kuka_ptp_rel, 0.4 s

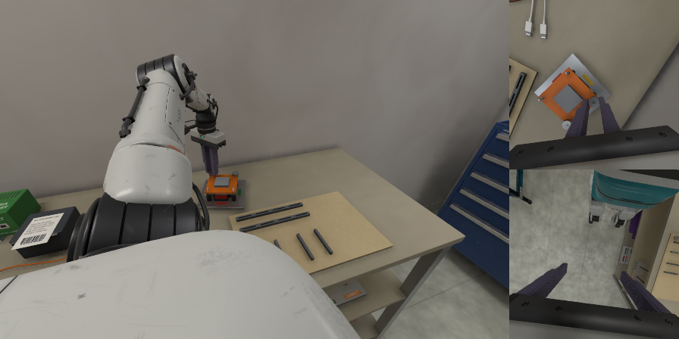R joints 125 30 -89 100 -56 102 -106, 371 -104 1206, 0 0 -100, 0 100 0, 128. L joints -20 110 -52 47 -18 64 146, 185 800 935, 0 0 -100, -57 82 0, 25. Torso joints 403. Base. Head 70 33. Camera 100 84 1393, 29 79 -54, 94 -34 0

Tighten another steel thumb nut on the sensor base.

L: PTP_REL {A1 8.83, A2 -1.11, A3 -1.15, A4 2.09, A5 -9.02, A6 -0.22, A7 -43.03}
L: GRIP(0.0)
